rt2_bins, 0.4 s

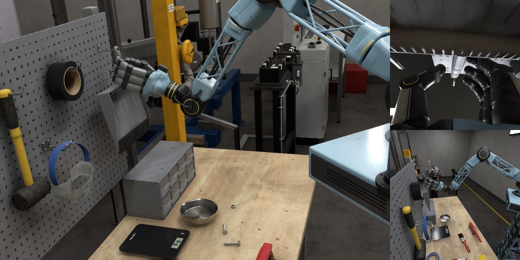R 895 441 1533, 60 65 46, -72 70 -5, 43, tips 0 -34 175, 30 33 178, 0 32 178, -30 32 178. Camera -595 848 1883, 85 -37 -37, -43 -90 -8

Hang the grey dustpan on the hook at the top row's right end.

0 118 118 126 128 128 128 155 128 121 128 128 134 128 128 135 128 128 134 128
